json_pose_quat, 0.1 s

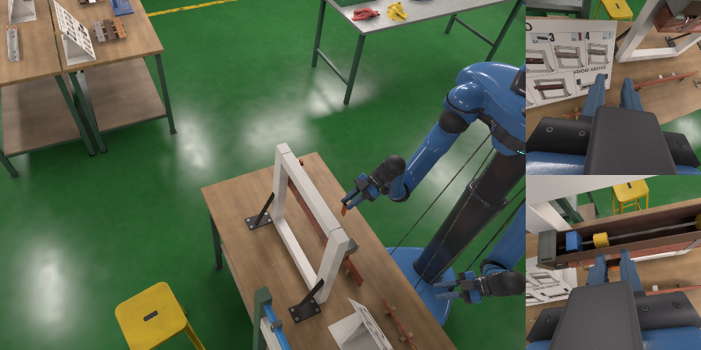R 631 -180 1313, 75 -10 -66, -14 -99 -1, 21. L 551 235 1245, 66 -52 -55, -52 -84 17, 25. Base. Camera 1383 372 2521, -35 -53 -77, -85 52 3
{"right": {"position": [0.631, -0.180, 1.313], "rotation": [0.026, 0.908, -0.064, 0.414], "gripper": 0.021}, "left": {"position": [0.551, 0.235, 1.245], "rotation": [0.202, 0.856, -0.202, 0.430], "gripper": 0.025}, "base": [0.000, 0.000, 0.000]}

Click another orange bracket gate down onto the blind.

{"right": {"position": [0.648, -0.134, 1.334], "rotation": [0.024, 0.909, -0.065, 0.411], "gripper": 0.000}}
